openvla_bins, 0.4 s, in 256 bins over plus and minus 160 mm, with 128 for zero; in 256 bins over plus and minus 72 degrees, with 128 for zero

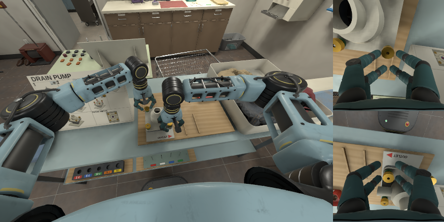R 19 68 522, 0 58 82, -96 23 -16, 29, tips 19 -23 131, 19 22 130, -19 24 131, -19 -24 131. L -111 -32 592, 0 58 82, -96 23 -17, 30, tips 18 23 130, 19 -23 131, -19 -11 127, -19 10 127. Base. Head -9 54. Camera 583, 0 -58 -82

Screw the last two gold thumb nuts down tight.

135 120 133 129 76 53 76 128 128 128 128 128 128 128 127 128 128 130 128 120 137 121 128 76 53 78 128 127 129 128 128 128 128 124 130 128 132 130 128 128 128 128 128
